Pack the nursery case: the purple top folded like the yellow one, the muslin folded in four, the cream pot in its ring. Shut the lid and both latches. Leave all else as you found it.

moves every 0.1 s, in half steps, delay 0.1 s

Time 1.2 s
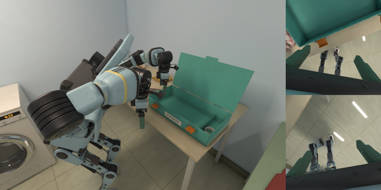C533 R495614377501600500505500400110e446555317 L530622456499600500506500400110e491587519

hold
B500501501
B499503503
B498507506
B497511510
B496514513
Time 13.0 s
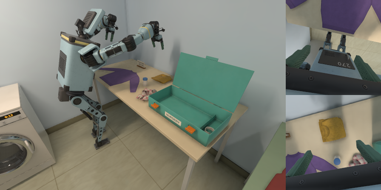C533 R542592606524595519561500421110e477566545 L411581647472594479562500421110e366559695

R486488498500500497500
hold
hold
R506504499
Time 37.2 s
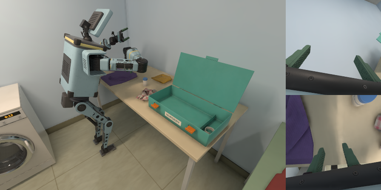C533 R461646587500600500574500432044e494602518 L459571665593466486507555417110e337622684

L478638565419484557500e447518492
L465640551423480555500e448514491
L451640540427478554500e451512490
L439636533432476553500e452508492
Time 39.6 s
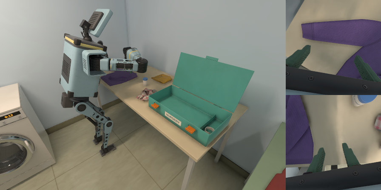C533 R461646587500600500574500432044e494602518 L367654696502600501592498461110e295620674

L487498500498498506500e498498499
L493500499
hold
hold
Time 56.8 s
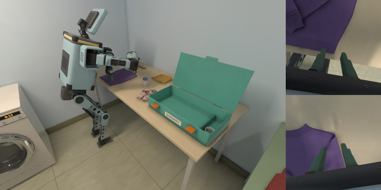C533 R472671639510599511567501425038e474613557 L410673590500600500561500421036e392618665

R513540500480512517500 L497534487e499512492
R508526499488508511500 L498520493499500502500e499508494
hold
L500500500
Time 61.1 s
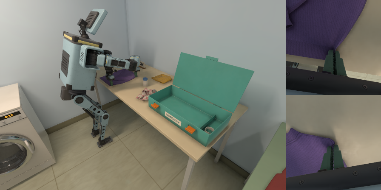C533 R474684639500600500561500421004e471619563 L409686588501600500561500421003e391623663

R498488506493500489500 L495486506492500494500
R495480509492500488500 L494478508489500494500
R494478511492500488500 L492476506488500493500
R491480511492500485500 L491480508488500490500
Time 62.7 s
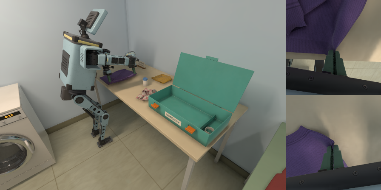C533 R471675644523596485557474422004e466613577 L405677593516597479559474424003e382624680

R487484518489500485500 L484486516483500489500e467500543
R489486517487502484500 L484488513485500487500e464502540
R492498516488502483500 L487498513485500487500
R489510517487502481500 L488510514482500487500
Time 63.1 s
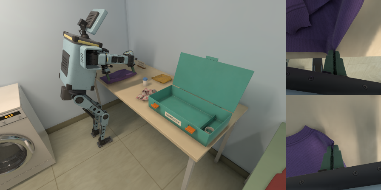C533 R469673648533592477553462424004e461611586 L402674595524592470556461427003e374625689

R486516517485504480500 L487516515480500486500
R487514518485504480500 L487514515482500485500
R491514514488502483500 L490516512485500487500
R494516511490502484500 L494518508486500488500
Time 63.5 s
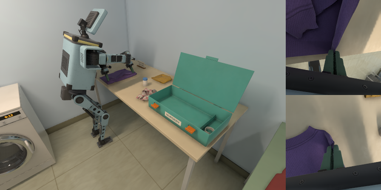C533 R466676651544583467545447428004e451613596 L399677599533584457552446433003e360631697

R494520508489504485500 L495520506485500490500
R494518508489504485500 L494518508485500490500
R495510506 L495510506491500492500
hold
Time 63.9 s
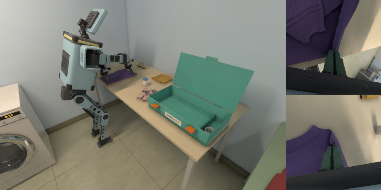C533 R465680653552575459537437431004e442616602 L398681600539577449547436440003e350635701

hold
hold
hold
hold
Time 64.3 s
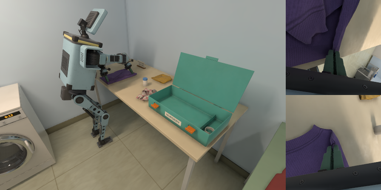C533 R465680653552575459537437431004e442616602 L398681600539576449547435440003e350635701

hold
R498502506 L497502503e502494504
R493504512 L494504508
R488504514500500497500 L493504512
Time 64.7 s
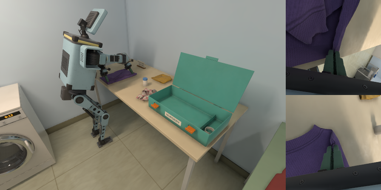C533 R464680654552575459537437431004e441616603 L397681601539576449547435440003e349634702

R490504512 L493504512
L495502506
hold
R502500501
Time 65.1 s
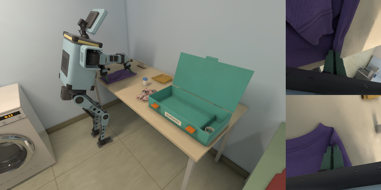C533 R462681656553575459536437431004e438617605 L396682603539576449547435440003e347633703

hold
hold
hold
R500500500500500500514 L500500500502500501515
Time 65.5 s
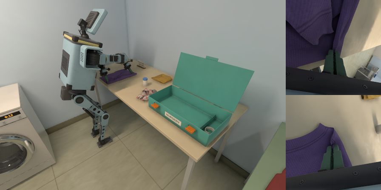C533 R463681656553575459536437431004e438617605 L396682603539576449547435440003e347633703

hold
hold
hold
hold
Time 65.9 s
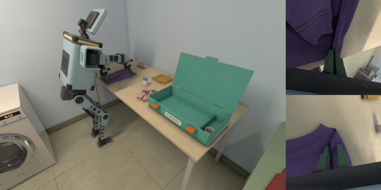C533 R463681656552575459536437431018e438617605 L396682603539577449547436439012e348633703

hold
hold
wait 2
R491494511499500502500 L490494512498498499500
R481488523500500503500 L481488523500498500500
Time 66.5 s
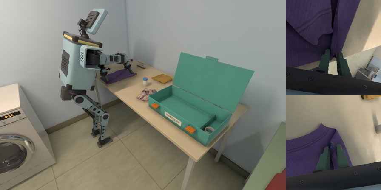C533 R462681657552575459536437431018e436617606 L395682604539577449547436440018e346633703

R478480523505498507500 L481480526506500502500
R484476516508498512500 L485474521512500507500
R490474509511498515500e534474487 L489472519514500512500
R487472510513496516500 L490472518515500513500
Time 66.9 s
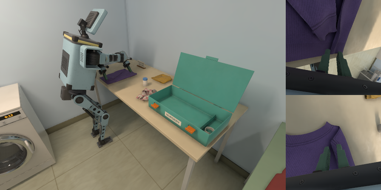C533 R458676661547581464542444429018e438613606 L392676609536582455550442436018e347627706

R487466497515496520500 L497470516518500515500e557452498
R486458483515498526500 L506466515522500518500
R489454473515498528500 L511464515525500520500
R489452473517498530500 L510464513525500520500
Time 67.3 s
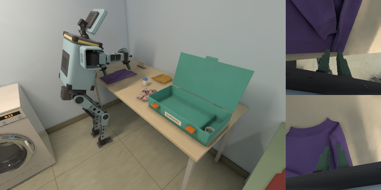C533 R455667658532591475552461424018e452608597 L392669612525592469557460428018e360616705

R488452474517498530500 L508464515526500519500
R486452476515498528500 L509464518526500519500
R488452474515498528500 L510462516523500519500
R488454477515498526500e538492448 L507464514522500518500
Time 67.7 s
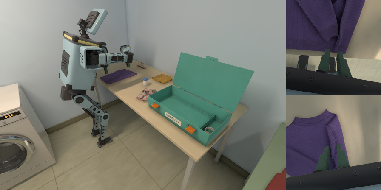C533 R452656653512599489560484422018e463607584 L394661616511599487561483422018e372605699

R493472486510500516500 L504478508514500512500
hold
hold
hold
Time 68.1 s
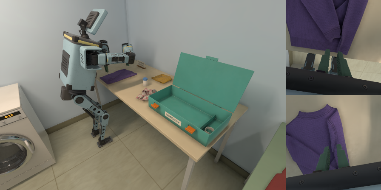C533 R451652651505600493561491421018e466606580 L395658617506600493561491422018e376601697

R486502473502500501516e514490477 L498500540502500501520e469486528
R472504446503500503500e527488455 L495500581503500503500
R466504438503500503500 L492500600503500503500
R465506439502500504500 L491502599505500504500
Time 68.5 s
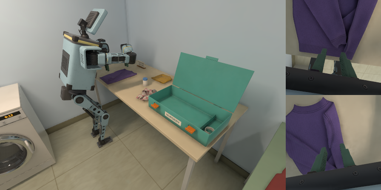C533 R446653642504600495561494421034e470606573 L394658631504600494562493421038e364598706

R467504439502500504500 L493500599505500504500
R467504436502500504500 L495500597505500504500
R466504438503500503500 L492498597505500504500
R466504441503500503500 L492498597506500502500e424482525
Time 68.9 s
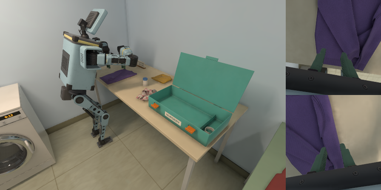C533 R439654629502600498561497421034e474609562 L392658653502600497562497421038e345596716

R466504441502500504500 L493500599506500502500e425482521
R464506444502500504500 L499502595
R441510464 L527506580503500503500
R419516488e486516538 L557514563
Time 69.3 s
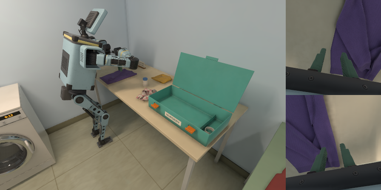C533 R426656617500600500561500421034e474612556 L396659675500600500561500421038e332594719

R410516498e479516560 L570516556
R408516499e473516566 L572518554
R405516499e472498571 L572516554
R408516499e467496571 L572516554
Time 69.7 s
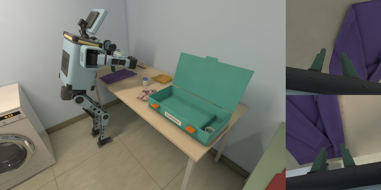C533 R408659617500600499561499421034e469614571 L409662686499600500561501421038e340596717

R409516500e458512569 L573516556
R411518501e449524567 L570518550
R425524518e449524561 L552522528
R440532538 L531528503
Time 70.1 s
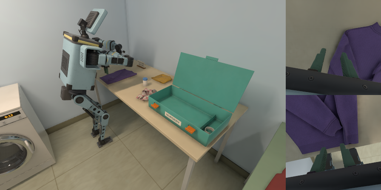C533 R388665620500600499561499421034e458617586 L424667696499600500561501421038e350598714

R448534547 L522530492
R446534549 L522528492
R448534547 L522530492
R448534547 L522530492
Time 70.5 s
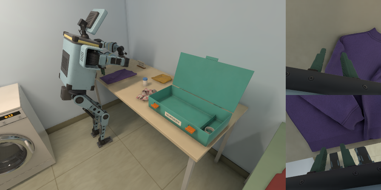C533 R378671630500600499561499421034e447622596 L428673694500600500561501421038e355602711

R448534547 L524528494
R450532544 L521526494
R470520527 L511516496
L504506498
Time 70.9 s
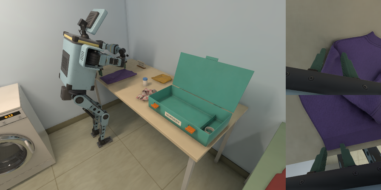C533 R368678638500600499561499421034e436625602 L432678693500600501561501421038e359605708

hold
L501500498
hold
R499500502
R499506504 L497506500e500496500
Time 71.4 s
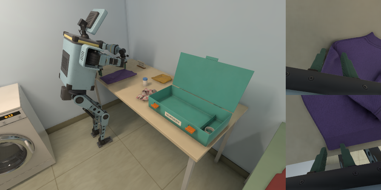C533 R368678638500600499561499421034e436625602 L432678693500600501561501421038e359605708

R498518509501500498500 L496518499498500499500
R498528512 L494526498
R498530512e494506501 L493530496
R499522510502500501500e497502500 L495522496
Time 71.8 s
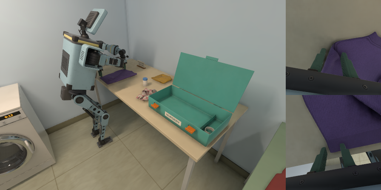C533 R368682640500600499561499421034e434627602 L431683693500600500561500421038e358607708

L498510499
R500502500
hold
hold
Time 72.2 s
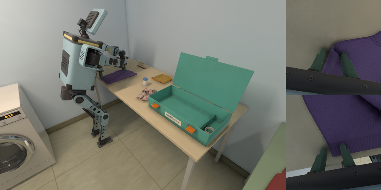C533 R368684641500600500561500421034e434627602 L431685692500600500561500421038e358607708

hold
R500504500 L500504500
R500506500 L500506500
L500506500
R500504500 L500506500
R500506500 L500506500
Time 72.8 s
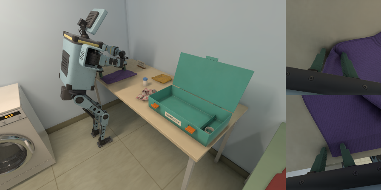C533 R368685641500600500561500421034e434627602 L431686692501600500561500421038e359608708

L500506500
R500504500
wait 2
R500504500500500500466 L500506500499500502462
L500504500
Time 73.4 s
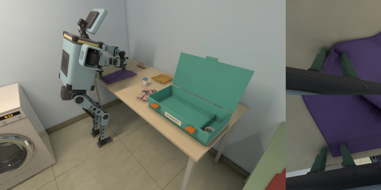C533 R368685641500600500561500421032e434627602 L431686692501600500561499421038e359608708

hold
hold
hold
L499506502
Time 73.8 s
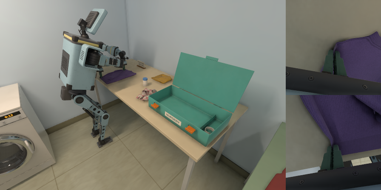C533 R368685641500600500561500421003e434627602 L431686692500600499561499421003e359608708

hold
R500504500
hold
hold
L499504502
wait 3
R503496497505500504500 L501494498507500501500
R504486493509500508500 L505484497515500504500
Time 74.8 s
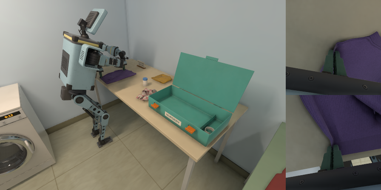C533 R368684641499600501561502421003e435627602 L431685692500600501561501421003e359608708

R505478491511500509500 L508478494516500506500
R506478489511500509500 L508476494516500506500
R506480489512500510500 L509476489516500506500
R509482489514500512500 L510480488518498507500
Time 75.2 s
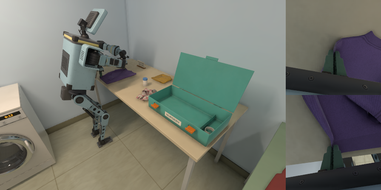C533 R369680639492599510561513422003e442627597 L433680690496599513561513422003e364604705

R509484486514500512500 L512480486519498505500
R509486486514500512500 L512480486519498505500
R507490488514502512500 L513484487518498507500
R506494487514502512500 L513490487516498508500
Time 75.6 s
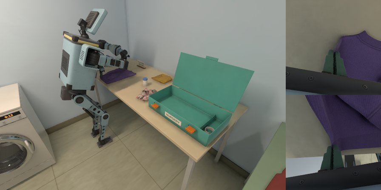C533 R371677636484596521559526424003e449629590 L435676687491596527561526426003e372601700

R506496487514500512500 L513492487516498508500
R506496487514498512500 L513492487519498508500
R505500488515500513500e527510458 L513500485519498508500
R506508489517500514500 L513508485522498508500
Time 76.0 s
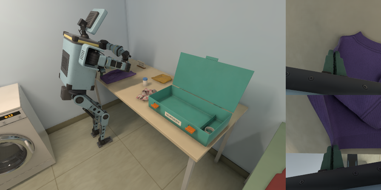C533 R372676633476592532556540427003e455631581 L438675684485591539560540431003e380601692

R506510489518500515500 L512514486522498508500
R506510489518500515500 L512514486522496508500
R505512491517500514500 L512516486519496508500
R504516493515500513500 L510518488519496508500
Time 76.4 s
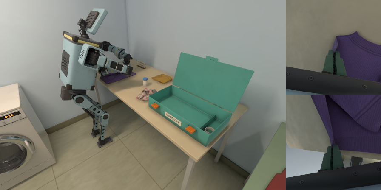C533 R374678631466583544551555434003e459636568 L441678681478582553559554440003e387605682

R504518493514500512500 L508520491518498507500
R505516494512500510500 L508518491516498506500
R503508497508500506500 L505510494510498503500
R501502498503500503500 L503504497
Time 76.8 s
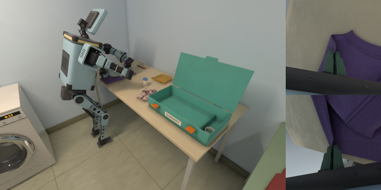C533 R375681630461577551547564439003e460640559 L442682679473575561558563448003e392609672

hold
hold
hold
hold
R501500496 L504500495499500502500
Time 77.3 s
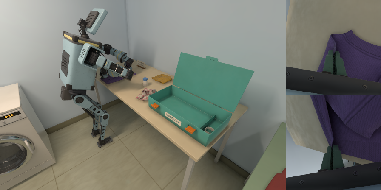C533 R375681630460577551547564439003e460640558 L442682679474575561558563448003e392609672

R504500493 L508500491e509496486
R504502493e505496497
hold
L500500500
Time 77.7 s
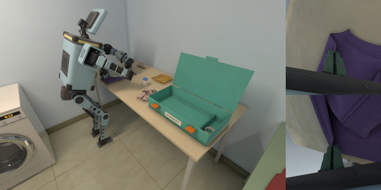C533 R376682629461577551547564439003e461639558 L443681678473575561557563448003e393608670

hold
hold
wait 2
L501500498
hold
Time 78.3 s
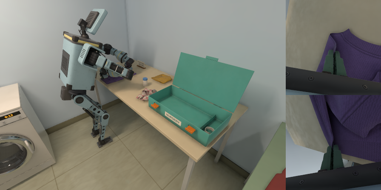C533 R376682629461577551547564439003e461639558 L443682678473575560557563448003e393609670

hold
hold
R500500500500500500515 L500500500500500500514
hold
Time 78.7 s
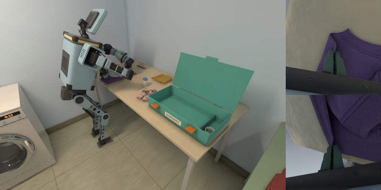C533 R376682629461577551547564439012e461639558 L443682678473575560557563448007e393609670

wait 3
R500500500
hold
hold
R510494488 L510496488
R520486475500500497500 L519490477
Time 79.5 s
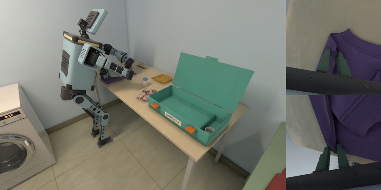C533 R376681629460577551547564439018e462639556 L444682678473575560557563448017e393609669

R523478475495500493500 L516480474493502496500
R519474480489500491500 L509474479487504494500
R516472484485500490500 L506472487484504492500
R517472486483500489500e513460534 L505474488482504493500
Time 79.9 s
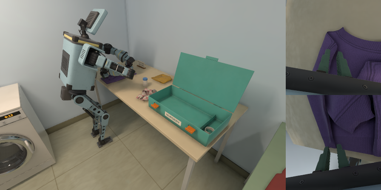C533 R380676623465581547550559436018e465633557 L447677672477580556558557442017e393605671

R524468484483500486500e516450534 L494468492480502493500
R534464481482500485500e517446530 L478462498477502494500
R537462481480500486500 L472458503475502492500
R538464482479500485500 L469460503474502491500
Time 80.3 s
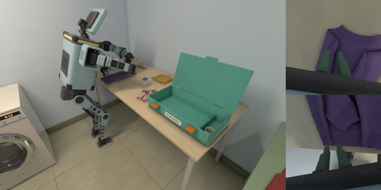C533 R386669619473590535555544429018e469622563 L444669671482589543560544433017e387599684

R539462481480500483500 L472456503475502492500
R539462481480500483500 L473458501475502492500e455476554
R539462481480500486500 L472458500475502492500e453476550
R538462482480500486500 L470456501475502492500
